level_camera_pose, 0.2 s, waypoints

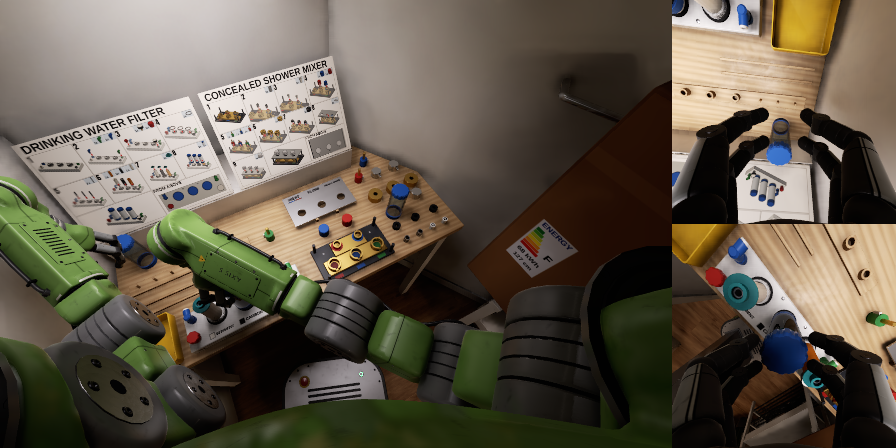R -262 668 222, 0 100 0, 17 0 98, 54, tips 18 -35 147, 18 35 146, -18 35 147, -18 -35 147. L -558 629 261, 0 100 0, -85 0 -53, 34, tips 19 25 147, 18 -25 146, -18 -25 146, -18 25 147. Base. Camera 846, 0 86 51, 100 0 0
R434667306500600500517500598054t500500500i500500500m500500500r500500500 L360657315500600500415500447034t500500500i500500500m500500500r500500500 B500500500

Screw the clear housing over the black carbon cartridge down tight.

R434667306500600500518500598054i500501501 L360657315500600500415500447035
